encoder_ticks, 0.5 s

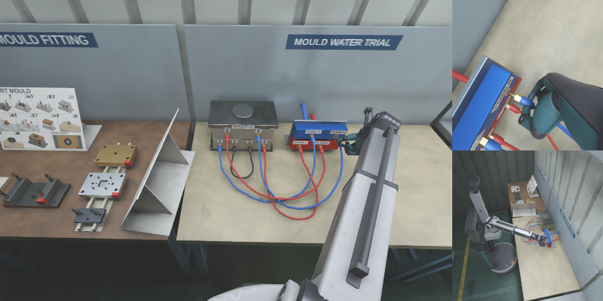R joints 33 87 199 17 -77 65, 710 -305 110, 33 70 -63, 8 -69 -72, 0, tips 18 36 104, 19 61 104, 7 33 70, -8 29 64, -17 31 57. Torso joints 695. Base. Camera 32 172 823, 66 2 -75, 2 -100 0
2419,3041,199,2243,1175,2785,0,18,36,104,19,61,104,7,33,70,-8,29,64,-17,31,57,695,0,0,2048

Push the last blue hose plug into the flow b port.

2414,3043,206,2242,1174,2790,0,20,60,83,24,40,89,7,32,70,-8,29,63,-17,31,57,695,0,0,2048
